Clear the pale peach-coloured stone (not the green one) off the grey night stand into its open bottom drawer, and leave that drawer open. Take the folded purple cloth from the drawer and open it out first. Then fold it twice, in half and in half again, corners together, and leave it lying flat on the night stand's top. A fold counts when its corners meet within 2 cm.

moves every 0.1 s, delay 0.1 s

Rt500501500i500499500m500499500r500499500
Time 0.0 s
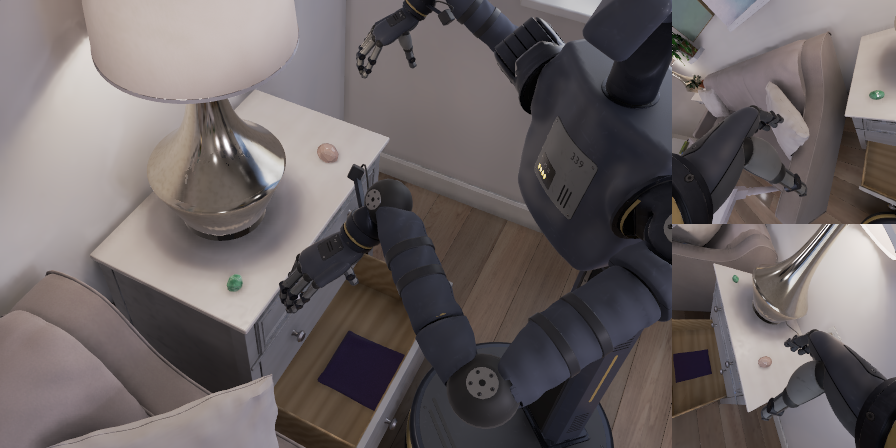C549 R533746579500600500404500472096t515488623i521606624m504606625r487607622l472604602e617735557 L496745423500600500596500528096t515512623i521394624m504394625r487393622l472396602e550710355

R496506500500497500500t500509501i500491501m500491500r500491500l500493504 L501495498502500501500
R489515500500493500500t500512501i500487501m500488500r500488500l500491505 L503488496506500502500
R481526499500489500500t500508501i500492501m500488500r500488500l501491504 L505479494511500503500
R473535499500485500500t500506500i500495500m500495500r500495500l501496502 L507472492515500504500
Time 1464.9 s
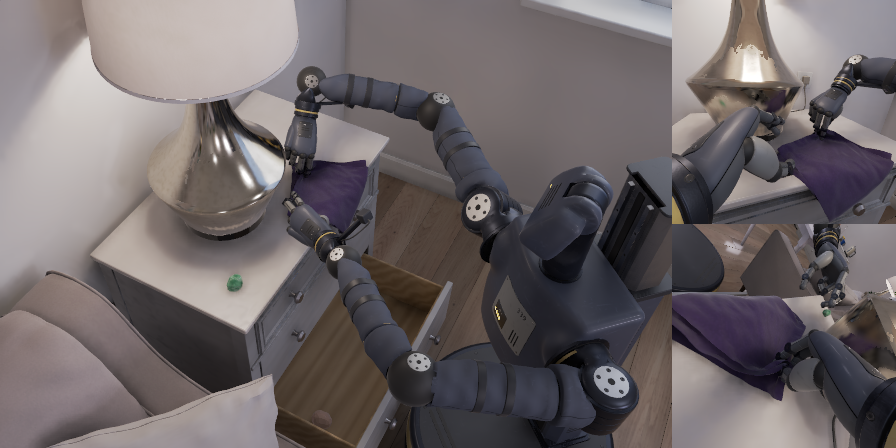C549 R481814566479598500498499400000t518551620i528557626m505540619r490542556l478542551e564779579 L489801518503560580582544464057t511478624i522398625m504413625r490457556l478458551e537777397

R496503518499505500500
R496503518499505500500
R496502518500505500500
R496503518500506500500
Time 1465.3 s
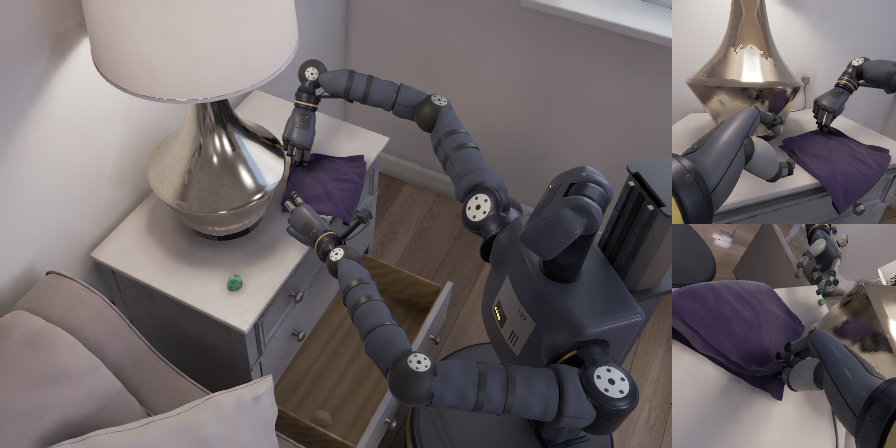C549 R480814573479598500490498400000t518551620i528557626m505540619r490542556l478542551e562781579 L489801518503560580582544464057t511478624i522398625m504413625r490457556l478458551e537777397

R496503518500506500500
R497503518500506500500
R498503517500506501500
R499503517500506501500
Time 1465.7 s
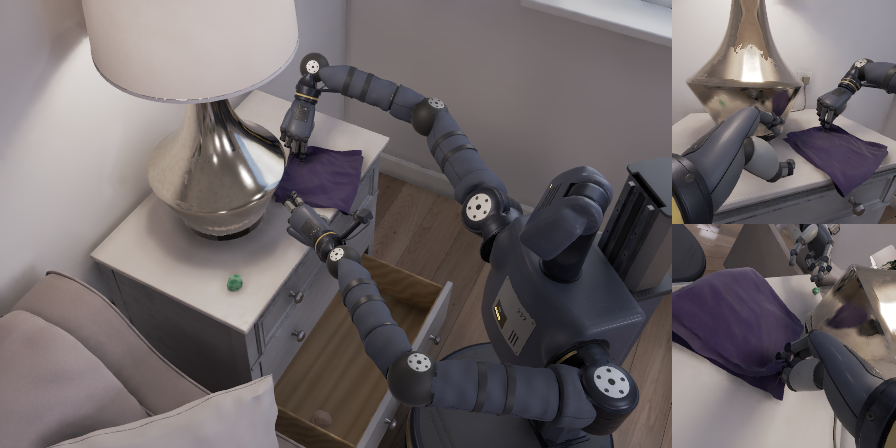C549 R478814581479598500482496402000t518551620i528557626m505540619r490542556l478542551e560783578 L489801518503560580582544464057t511478624i522398625m504413625r490457556l478458551e537777397

R500503517500506500500
R501502516500506500500
R501503515500506500500
R502503514500506500500
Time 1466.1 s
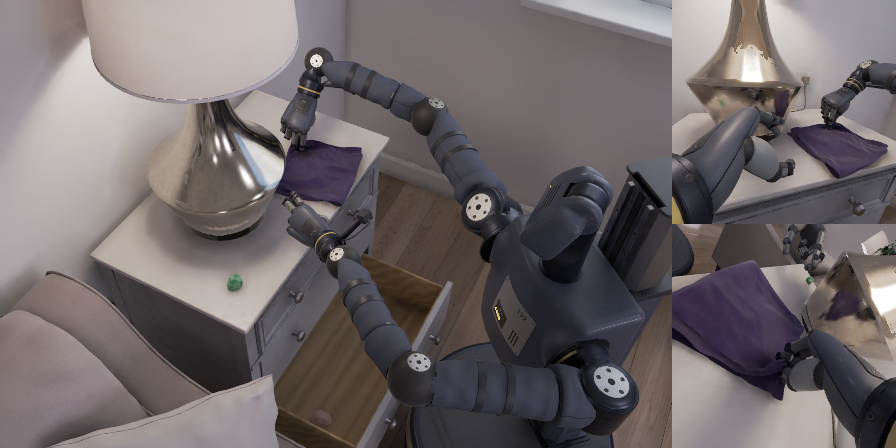C549 R479814588478598501473495404000t518551620i528557626m505540619r490542556l478542551e561782579 L489801518503560580582544464057t511478624i522398625m504413625r490457556l478458551e537777397

R503502513500506500500
R503503513500506500500
R503503513500506500500
R503503512500506500500
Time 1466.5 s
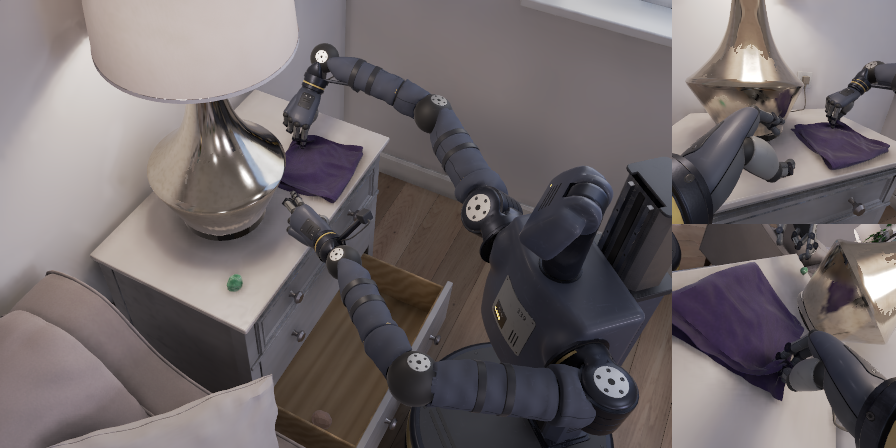C549 R480814593478598502464494407000t518551620i528557626m505540619r490542556l478542551e563780579 L489801518503560580582544464057t511478624i522398625m504413625r490457556l478458551e537777397

R503503512500506500500
R504503512500506500500
R504503512499506500500
R504502511499506500500
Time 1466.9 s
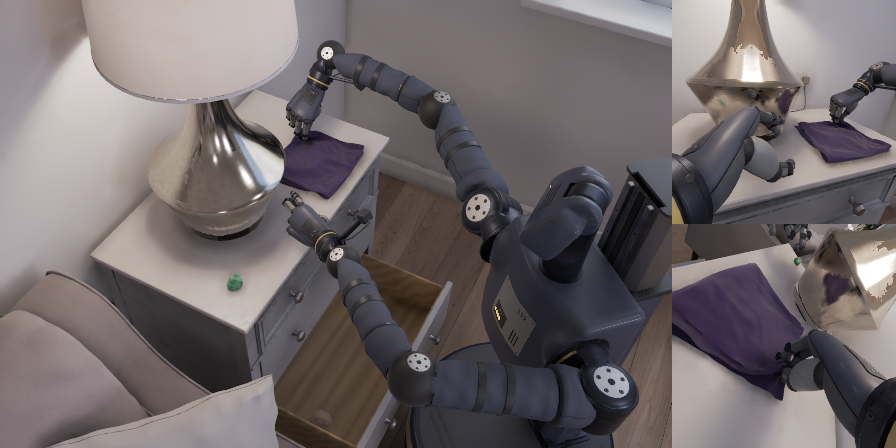C549 R481814598478598503456493411000t518551620i528557626m505540619r490542556l478542551e565778580 L489801518503560580582544464057t511478624i522398625m504413625r490457556l478458551e537777397

R504502511500506501500
R505503510500507501500
R506503510500507500500
R506502510500506500500
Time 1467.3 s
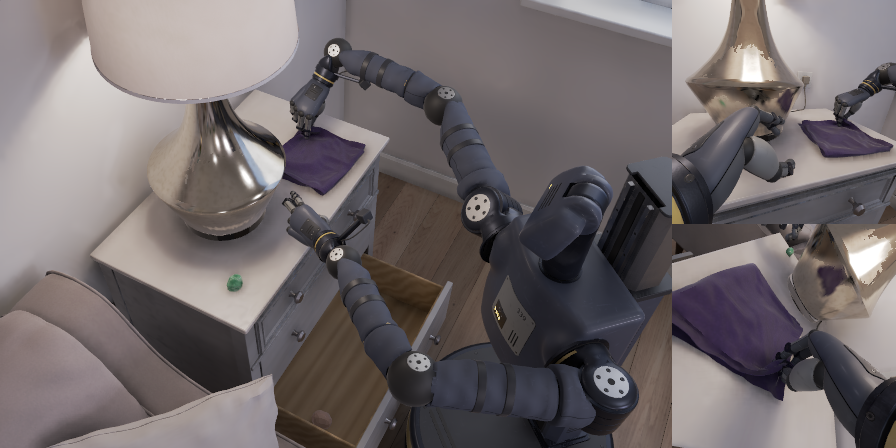C549 R483814602477597504447491415000t518551620i528557626m505540619r490542556l478542551e569774580 L489801518503560580582544464057t511478624i522398625m504413625r490457556l478458551e537777397

R505503509500506500500
R506503509500506500500
R506503509499506500500
R505503509499505500500
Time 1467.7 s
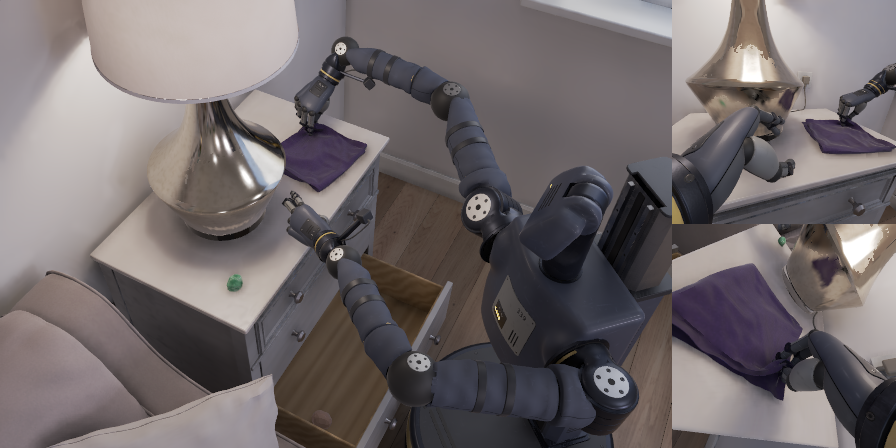C549 R486814606478597506440491421000t518551620i528557626m505540619r490542556l478542551e572772581 L489801518503560580582544464057t511478624i522398625m504413625r490457556l478458551e537777397

R505502508500505500500
R504502505
R502503502500501500500
hold
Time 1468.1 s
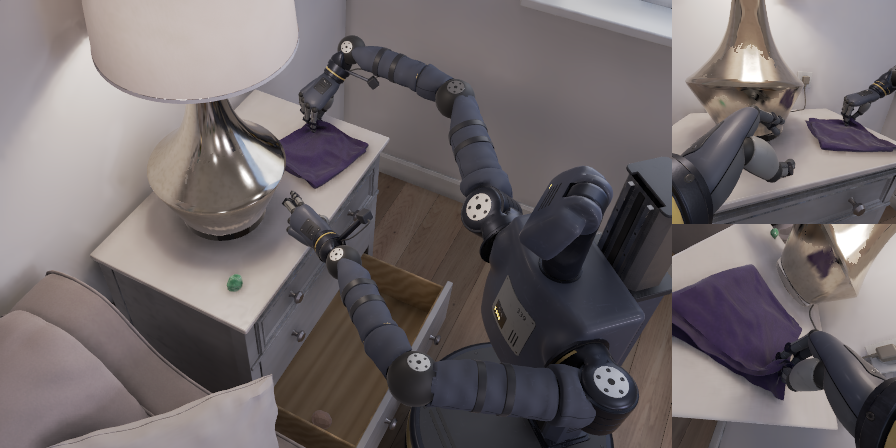C549 R488814609478597506435490425000t518551620i528557626m505540619r490542556l478542551e575770581 L489801518503560580582544464058t511478624i522398625m504413625r490457556l478458551e537777397

R500502501
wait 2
Rt499512494
Rt495482504
Rt495480504
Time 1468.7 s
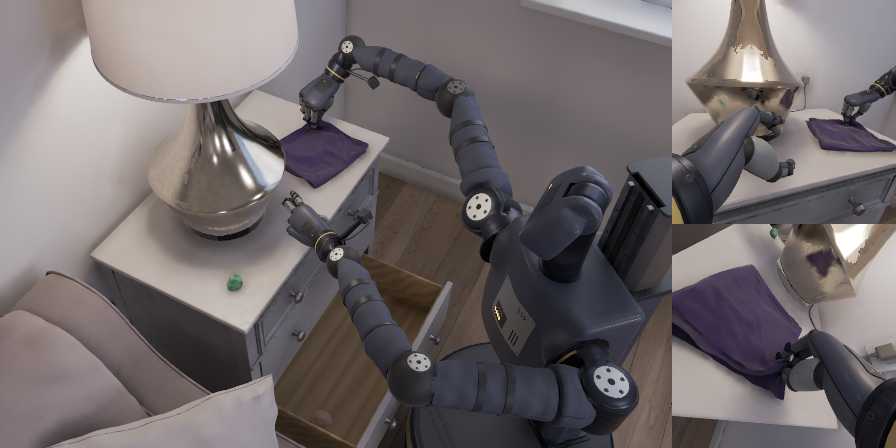C549 R488814609477597506435489425000t518551621i528557626m505539619r490542556l478542551e575770581 L489801518503560580582544464058t511478624i522397625m504413625r490457556l478458551e537777397

Rt493474505
Rt494473503
Rt494472503
Rt494473500
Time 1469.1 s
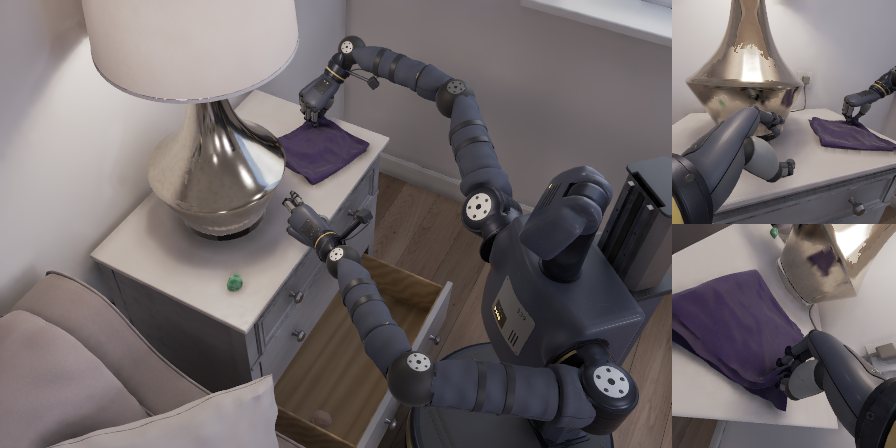C549 R488814609477597506435489425000t514528625i521541620m504532614r490542556l478542551e575770581 L489801518503560580582544464058t511478624i522397625m504413625r490457556l478458551e537777397

Rt495475498i499498499
Rt499480498
Rt503485498
Rt501489498
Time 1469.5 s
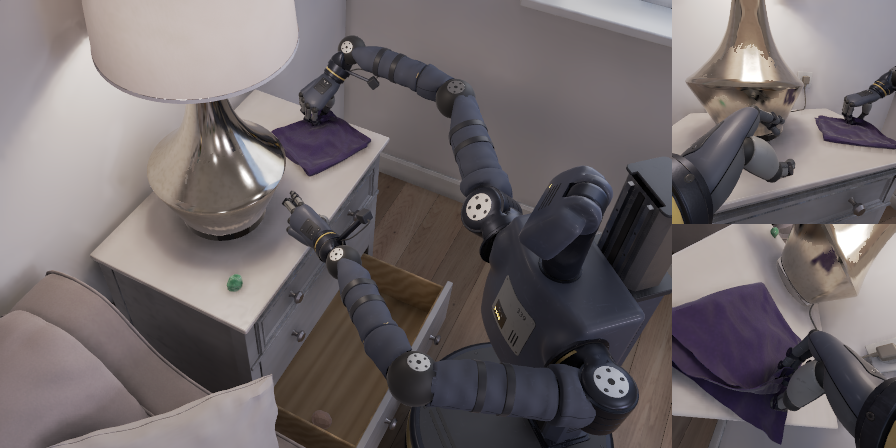C549 R488814609478597506435490425020t507501624i520538618m504535616r490542556l478542551e575770581 L489801518503560580582544464058t511478624i522397625m504413625r490457556l478458551e537777397

R500501500t496491498
Rt492498499
Rt494503500
Rt501507502
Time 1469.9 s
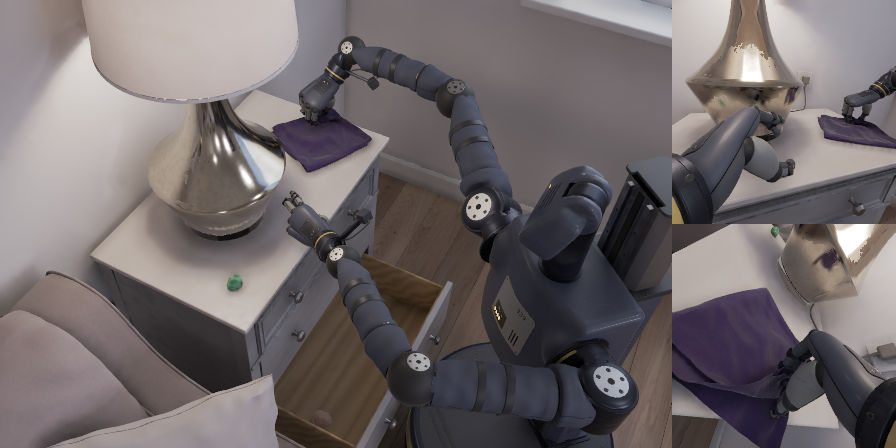C549 R488815609478597506435490425028t503493622i520538618m504535616r490542556l478542551e575770581 L489801518503560580582544464058t511478624i522397625m504413625r490457556l478458551e537777397

Rt506506502
Rt505505501
hold
hold
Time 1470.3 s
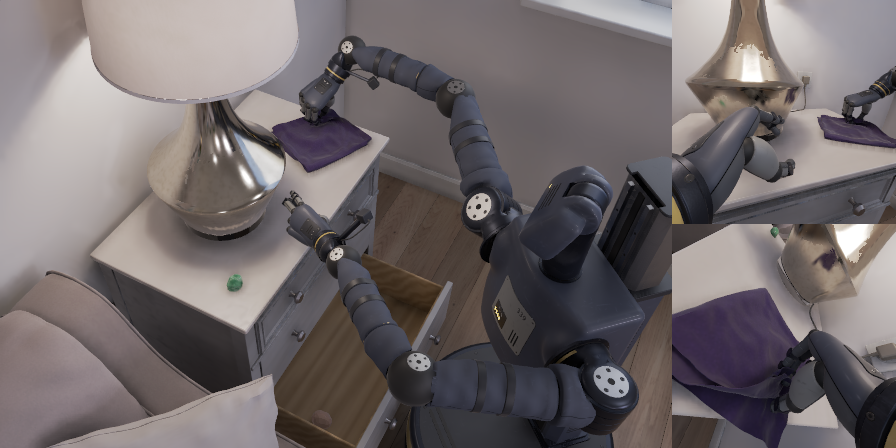C549 R488814609478597506435490425022t505500623i520538618m504535616r490542556l478542551e575770581 L489801518503560580582544464058t511478624i522397625m504413625r490457556l478458551e537777397

Rt504502501
Rt508501501
Rt509501502
Rt510504502
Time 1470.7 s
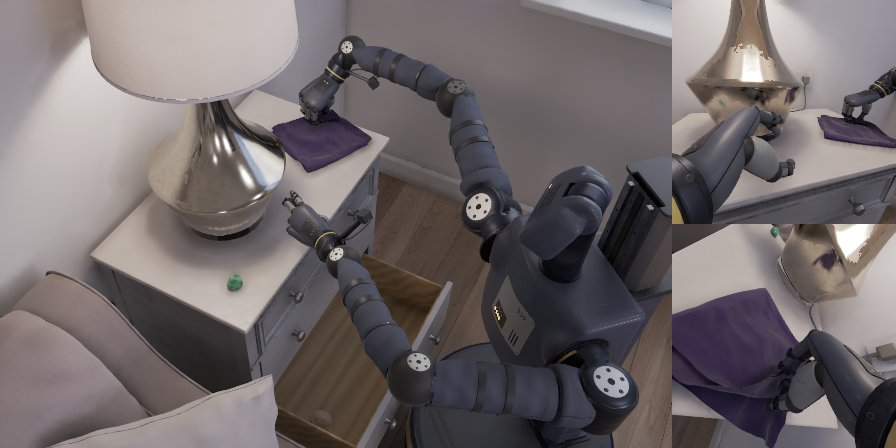C549 R488814609478597506435490425021t508501624i520538618m504535616r490542556l478542551e575770581 L489801518503560580582544464058t511478624i522397625m504413625r490457556l478458551e537777397

Rt510506502
Rt505501501
Rt503497500
Rt503494499
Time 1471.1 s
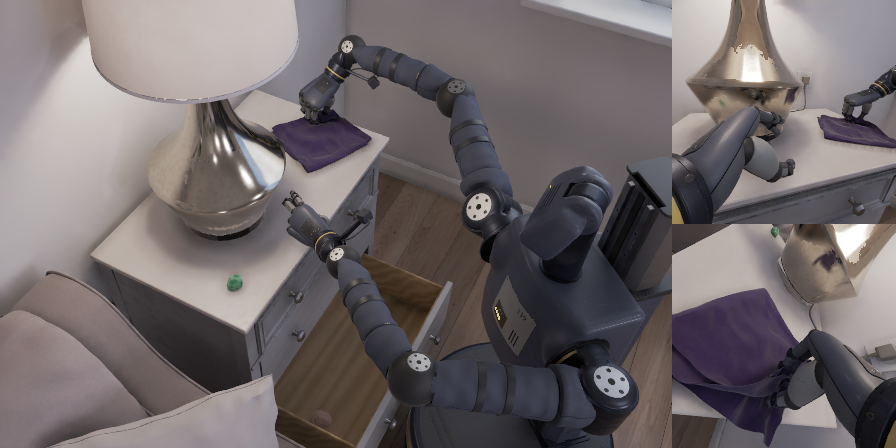C549 R488814609478597507435490425019t512502625i520538618m504535616r490542556l478542551e575770581 L489801518503560580582544464058t511478624i522396625m504413625r490457556l478458551e537777397

Rt498495499
Rt496498499
Rt496501499
hold
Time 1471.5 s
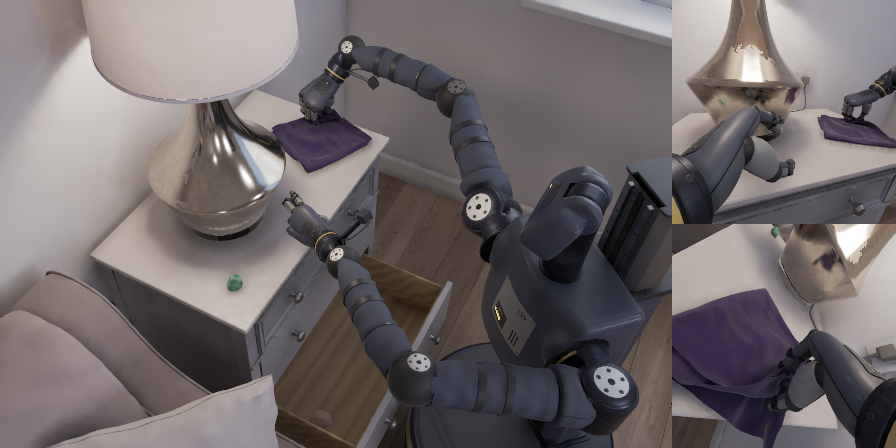C549 R488814609478597507435490425023t509499624i520538618m504535616r490542556l478542551e575770581 L489801518503560580582544464058t511478624i522396625m504413625r490457556l478458551e537777397

Rt499502500
Rt500502500
Rt497496499i501505501m501507501
Rt496496499i501506502m500498496
Ri501506501m500492491
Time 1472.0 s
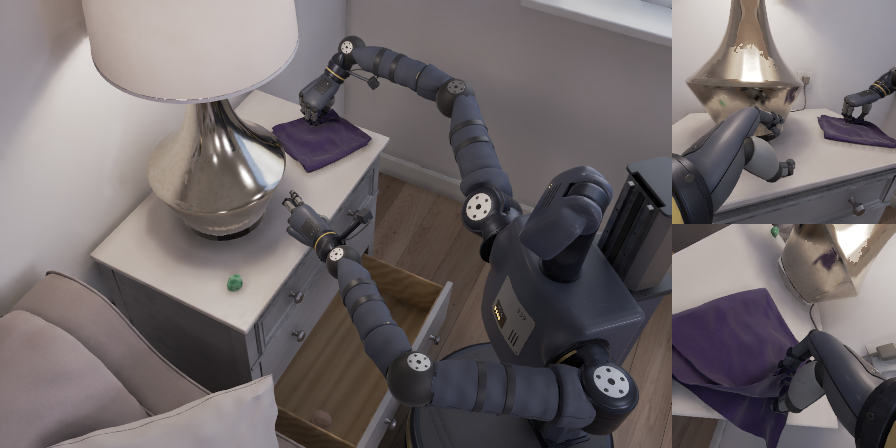C549 R488814609478597506435490425026t505498623i520541619m505538616r490542556l478542551e575770581 L489801518503560580582544464058t511478624i522396625m504413625r490457556l478458551e537777397

Rt501501500i500502499m501490490
Rt503503501m501494492
Rt503504501i499498497m501497494
Ri500498498m500498495
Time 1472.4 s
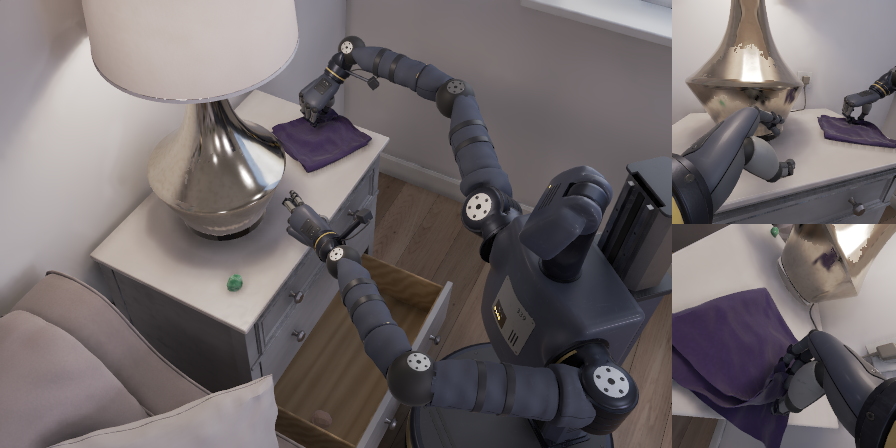C549 R488814609478597506435490425023t505498623i520544618m505527605r490542556l478542551e575770581 L489801518503560580582544464058t511478624i522396625m504413625r490457556l478458551e537777397

Rm500499495
Rm500499496
Rt502502501m500500496
Rm500500496
Rm500500496
Rt502502500m500500495
